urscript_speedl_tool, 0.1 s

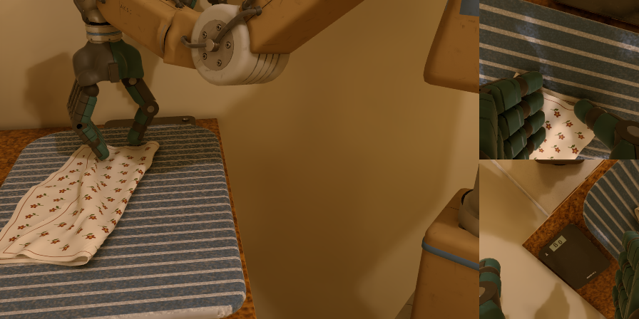R -94 249 1072, 0 100 0, -62 0 -78, 156, tips 0 -96 181, 43 93 184, 14 93 184, -14 93 184, -43 93 184. L -236 400 870, -1 100 -4, 93 2 37, 40, tips 0 34 180, 43 -32 183, 14 -32 183, -14 -32 183, -43 -32 183. Camera 515, -1 46 89, 100 1 0

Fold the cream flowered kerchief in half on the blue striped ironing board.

speedl(in_tool([0.000, 0.000, 0.000, 0.00, 0.00, 0.00]), a=5) # right
rq_move(0) # right
set_thumb([0.000, 0.000, 0.000]) # right
set_index([0.000, 0.000, 0.000]) # right
set_middle([0.000, 0.000, 0.000]) # right
set_ring([0.000, 0.000, 0.000]) # right
set_little([0.000, 0.000, 0.000]) # right
speedl(in_tool([0.001, 0.003, 0.020, 0.00, 0.00, 0.00]), a=5) # left
rq_move(188) # left
set_thumb([0.000, 0.000, 0.000]) # left
set_index([0.000, 0.000, 0.000]) # left
set_middle([0.000, 0.000, 0.000]) # left
set_ring([0.000, 0.000, 0.000]) # left
set_little([0.000, 0.000, 0.000]) # left
